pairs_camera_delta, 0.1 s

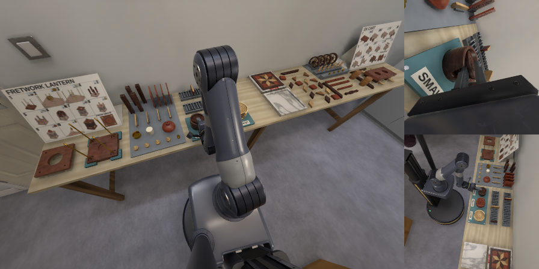R -20 -75 772, -30 -57 77, -11 -78 -62, 17. Base. Head -12 57. Camera 1486, 0 -54 -84

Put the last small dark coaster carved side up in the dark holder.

position x=+0 y=-1 z=+0 rotation rx=+0.0 ry=+0.0 rz=+0.0 | base forward=+0 left=+0 turn_left=+0.0
